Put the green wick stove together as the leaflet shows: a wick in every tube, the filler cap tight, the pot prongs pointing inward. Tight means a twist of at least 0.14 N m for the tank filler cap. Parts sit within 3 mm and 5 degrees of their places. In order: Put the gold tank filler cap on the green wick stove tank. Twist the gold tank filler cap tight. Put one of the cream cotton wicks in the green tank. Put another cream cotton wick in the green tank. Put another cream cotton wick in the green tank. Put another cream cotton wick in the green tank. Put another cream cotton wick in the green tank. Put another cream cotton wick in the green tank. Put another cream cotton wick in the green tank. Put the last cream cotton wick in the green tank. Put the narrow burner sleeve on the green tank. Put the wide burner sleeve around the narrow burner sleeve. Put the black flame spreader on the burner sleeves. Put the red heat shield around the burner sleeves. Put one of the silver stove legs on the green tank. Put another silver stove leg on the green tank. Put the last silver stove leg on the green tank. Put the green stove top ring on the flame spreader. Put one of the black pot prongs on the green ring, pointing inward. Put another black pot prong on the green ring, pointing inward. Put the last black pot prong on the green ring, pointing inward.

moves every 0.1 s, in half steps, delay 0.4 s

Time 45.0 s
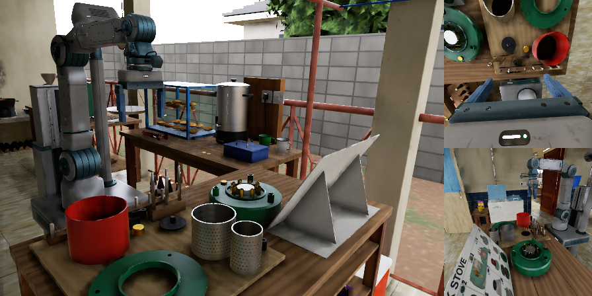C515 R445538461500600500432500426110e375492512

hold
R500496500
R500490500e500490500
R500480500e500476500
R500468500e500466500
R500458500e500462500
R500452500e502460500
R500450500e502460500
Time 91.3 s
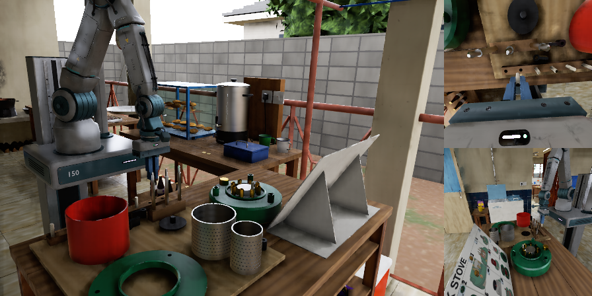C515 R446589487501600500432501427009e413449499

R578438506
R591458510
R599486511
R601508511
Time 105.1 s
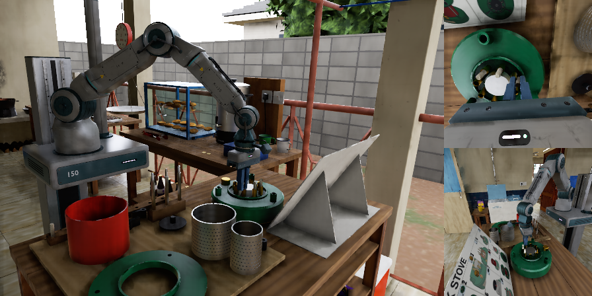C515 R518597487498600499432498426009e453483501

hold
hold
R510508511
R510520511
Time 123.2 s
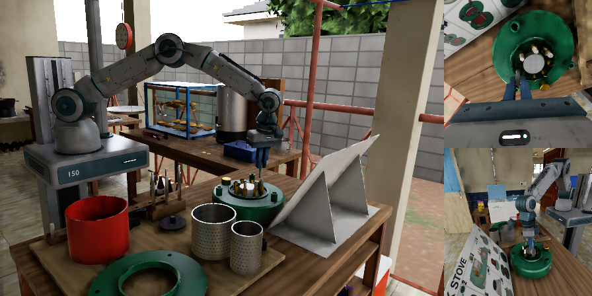C515 R534584505494599512409500458009e458490510

R500514500
hold
hold
hold
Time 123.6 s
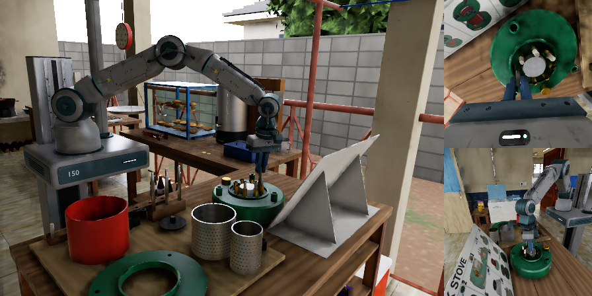C515 R534589505494599513409500458009e459492509

hold
R500512500
R500524500
R500528500
R498522500
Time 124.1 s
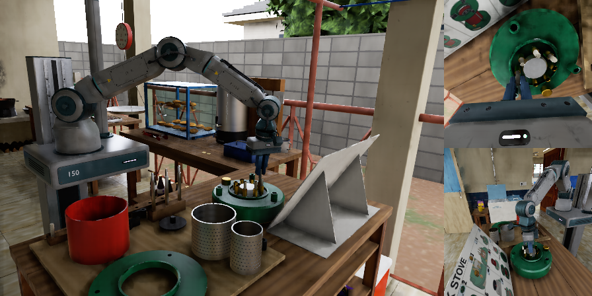C515 R534590505494599512409500458009e459493509

R498512498
R500504500500500500512
hold
R500502500
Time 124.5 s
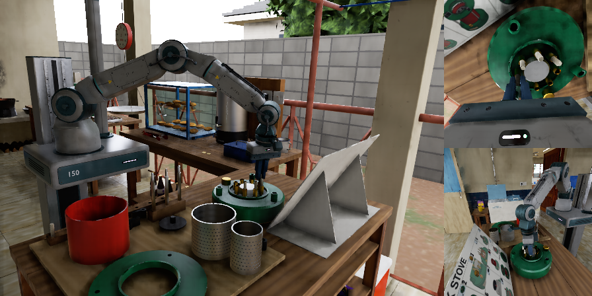C515 R534595505494599512409500458009e460495509

hold
hold
hold
R498474500
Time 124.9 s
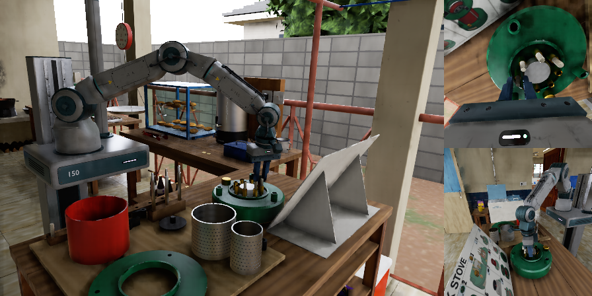C515 R534596505494599512409500458021e461496509

R491450497
R461444484
R428456469500502500500
R409464461500504500500
R403472462500504500503
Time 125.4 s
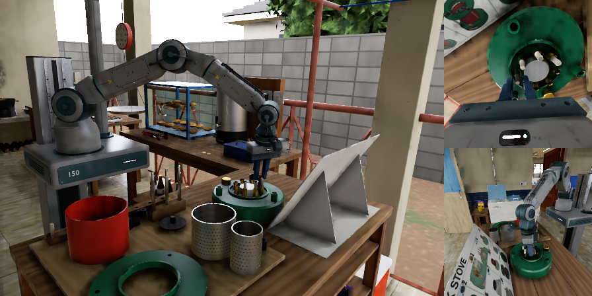C515 R533593505495599512409500458021e460495509

R401474461
R401474461500502502500
R401474461498504502500
R401476461
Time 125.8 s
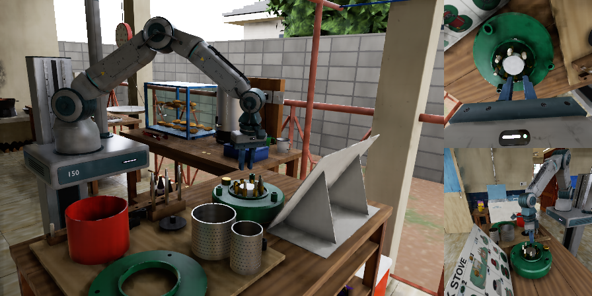C515 R518584499495599512408501460023e451479508

R401478459500502500500
R402478456500504500500
R403478458
R403476460498502502500
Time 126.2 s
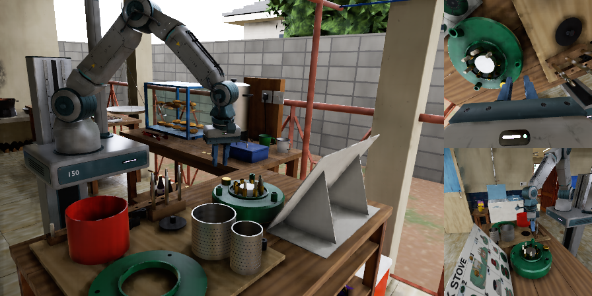C515 R496578491496599512407500462024e437464504

R401478459498502500500
R401480459500504500500
R399488459500504502500
R401500459
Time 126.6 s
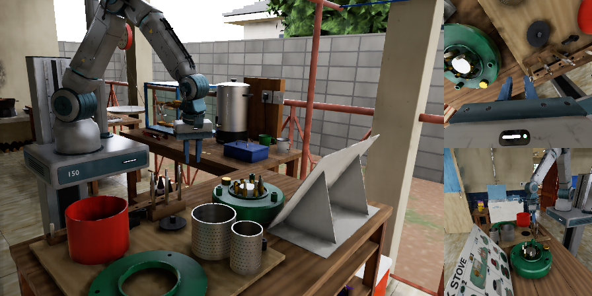C515 R475574482496599512407501464024e423454501

R403518460498502500500
R405534462498504500500
R412550465
R418562468500504502500
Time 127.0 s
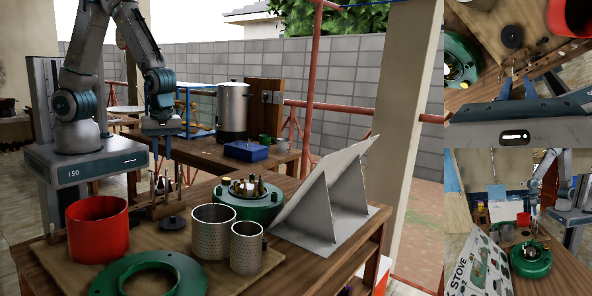C515 R453570473497599512406501466024e408447500

R425572471
R429574471498502500500
R437568475498502500500
R451556481498502500500
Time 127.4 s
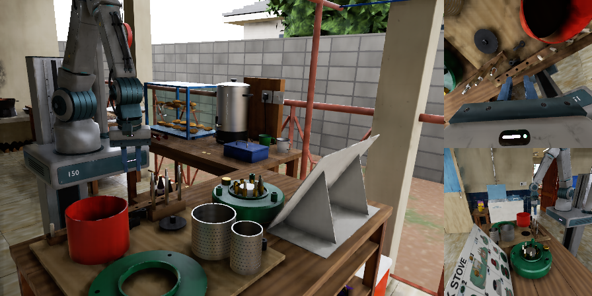C515 R432579466497599511405501468024e403446495

R472536488
R489518496
R500508500
hold
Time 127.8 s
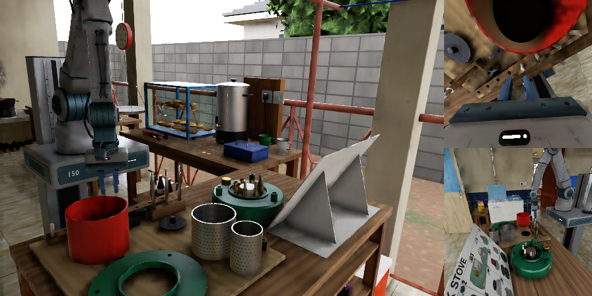C515 R418594460497599511405500470024e408451481

hold
hold
hold
R502518500
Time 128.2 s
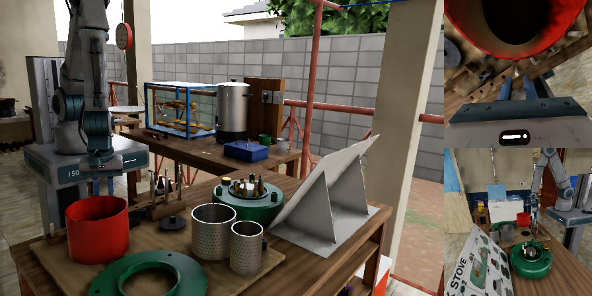C515 R416598459497599510404500470024e409455474

R504536499
R502540498
R500532500
R500518500
R500506500
